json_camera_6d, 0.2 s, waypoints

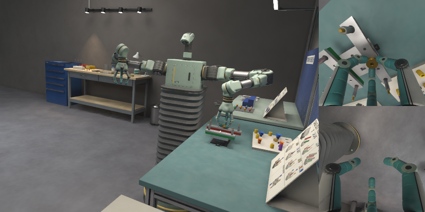R -285 -177 1751, -7 97 23, -93 -15 32, 63, tips 0 -39 147, 34 20 147, -34 20 147. L 408 120 1467, -8 97 22, 45 -17 88, 24, tips 0 20 146, 16 -9 145, -18 -10 146. Base. Camera 513, 7 -97 -23
{"right": {"position": [-0.285, -0.177, 1.751], "rotation": [-0.347, 0.188, -0.919, -0.935, -0.146, 0.323], "gripper": 0.063, "thumb": [0.000, -0.039, 0.147], "index": [0.034, 0.020, 0.147], "middle": [-0.034, 0.020, 0.147]}, "left": {"position": [0.408, 0.120, 1.467], "rotation": [-0.888, -0.168, 0.429, 0.454, -0.166, 0.875], "gripper": 0.024, "thumb": [0.000, 0.020, 0.146], "index": [0.016, -0.009, 0.145], "middle": [-0.018, -0.010, 0.146]}, "base": [0.000, 0.000, 0.000]}

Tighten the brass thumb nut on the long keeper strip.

{"right": {"position": [-0.285, -0.177, 1.751], "rotation": [-0.347, 0.188, -0.919, -0.935, -0.145, 0.323], "gripper": 0.062, "thumb": [0.000, -0.040, 0.147], "index": [0.034, 0.020, 0.147], "middle": [-0.034, 0.019, 0.147]}, "left": {"position": [0.408, 0.119, 1.467], "rotation": [-0.912, -0.158, 0.378, 0.403, -0.176, 0.898], "gripper": 0.010, "thumb": [0.000, 0.019, 0.145], "index": [0.015, -0.009, 0.145], "middle": [-0.017, -0.009, 0.146]}, "base": [0.000, 0.000, 0.000]}
